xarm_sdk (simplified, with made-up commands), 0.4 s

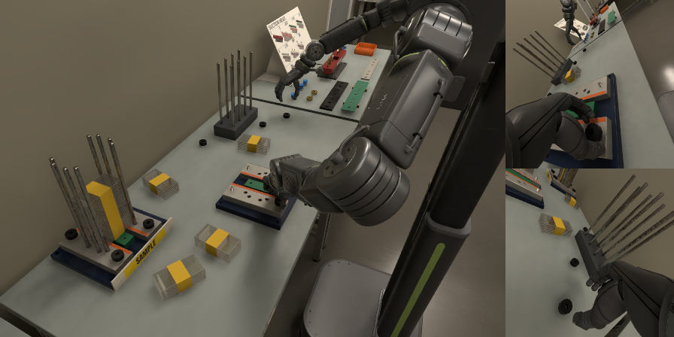R 496 -309 87, 0 0 -100, 78 63 0, 45, tips 13 11 105, 17 69 105, 3 69 105, -11 69 102, -23 71 91. L 320 225 56, 0 -1 -100, -55 84 0, 39, tips 12 -14 105, 20 -65 105, 6 -65 105, -8 -34 55, -18 -33 50. Base. Camera 103 882 691, 33 -72 -61, -91 -42 1
right.set_servo_cartesian([496.3, -309.2, 87.5, 179.8, -0.1, 129.2])
right.set_gripper_position(479)
right.move_thumb(12.6, 10.7, 104.8)
right.move_index(17.4, 68.6, 105.4)
right.move_middle(3.3, 68.7, 105.2)
right.move_ring(-10.5, 69.3, 102.3)
right.move_little(-23.2, 70.8, 91.5)
left.set_servo_cartesian([320.3, 224.7, 55.6, -179.8, -0.3, -146.8])
left.set_gripper_position(409)
left.move_thumb(12.1, -13.5, 104.7)
left.move_index(20.3, -64.9, 105.3)
left.move_middle(5.6, -64.8, 105.0)
left.move_ring(-8.2, -33.8, 55.5)
left.move_little(-17.5, -32.6, 49.7)
base.move(0.0, 0.0, 0.0)

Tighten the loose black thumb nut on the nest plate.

right.set_servo_cartesian([496.6, -309.5, 87.7, 179.8, 0.0, 129.2])
right.set_gripper_position(480)
right.move_thumb(12.8, 10.4, 104.8)
right.move_index(17.3, 68.9, 105.0)
right.move_middle(3.3, 68.3, 105.3)
right.move_ring(-10.6, 69.9, 102.3)
right.move_little(-23.2, 70.6, 91.5)
left.set_servo_cartesian([321.9, 226.2, 55.7, -179.7, 0.2, -130.2])
left.set_gripper_position(411)
left.move_thumb(12.2, -13.6, 104.7)
left.move_index(20.3, -65.0, 105.3)
left.move_middle(5.6, -64.9, 105.0)
left.move_ring(-8.2, -34.3, 55.1)
left.move_little(-18.2, -33.1, 49.5)
